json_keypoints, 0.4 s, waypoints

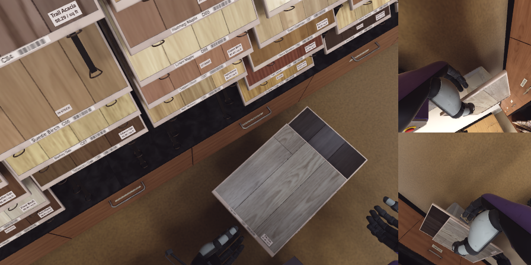R 337 -632 421, 97 14 -18, -18 -2 -98, 106, tips 26 16 217, 37 148 219, 7 148 220, -22 149 213, -49 153 191. L 590 -79 285, 16 -98 12, -2 12 99, 63, tips 26 -37 218, 37 -127 220, 7 -126 219, -22 -128 213, -48 -131 191. Camera 533 125 1899, 30 -19 -93, -53 -85 0
{"right": {"points": [220.5, -648.2, 442.1, 348.5, -630.3, 482.9, 326.5, -633.2, 359.0], "thumb": [25.9, 15.7, 217.5], "index": [36.5, 148.0, 219.4], "middle": [6.9, 147.5, 219.5], "ring": [-22.2, 149.1, 212.6], "little": [-48.5, 152.7, 191.3]}, "left": {"points": [570.2, 38.8, 270.3, 589.0, -73.9, 325.9, 590.3, -83.7, 243.3], "thumb": [26.5, -37.4, 218.2], "index": [37.0, -127.2, 219.7], "middle": [7.5, -126.5, 218.9], "ring": [-21.6, -128.1, 212.8], "little": [-48.0, -131.2, 191.4]}}

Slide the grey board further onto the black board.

{"right": {"points": [220.7, -647.7, 441.0, 348.6, -630.0, 482.4, 327.0, -633.3, 358.2], "thumb": [25.9, 15.5, 217.4], "index": [36.5, 148.2, 219.4], "middle": [6.9, 147.8, 219.5], "ring": [-22.2, 149.3, 212.7], "little": [-48.4, 152.7, 191.3]}, "left": {"points": [565.0, 27.1, 292.5, 584.5, -83.7, 351.4, 586.6, -95.8, 269.1], "thumb": [26.6, -37.8, 217.2], "middle": [7.4, -126.4, 218.8], "ring": [-21.6, -128.0, 212.8]}}
